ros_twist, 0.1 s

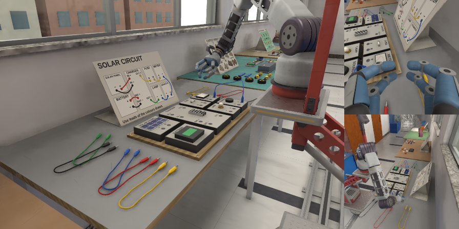R 748 -263 136, 23 75 -62, 95 -30 -1, 22, tips 18 -20 130, 18 18 128, -18 18 146, -18 -18 147. Base. Camera 128 991 451, 51 -78 -37, -84 -54 -1

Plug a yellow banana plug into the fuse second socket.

twist: {linear: {x: 0.095, y: -0.031, z: -0.147}, angular: {x: 0.49, y: -0.14, z: 0.26}}
gripper: {position: 0.022}
thumb: {thumb_x: 0.000, thumb_y: 0.000, thumb_z: 0.000}
index: {index_x: 0.000, index_y: 0.000, index_z: 0.000}
middle: {middle_x: 0.000, middle_y: 0.000, middle_z: 0.000}
ring: {ring_x: 0.000, ring_y: 0.000, ring_z: 0.000}
cmd_vel: {linear: {x: 0.000, y: 0.000}, angular: {z: 0.00}}
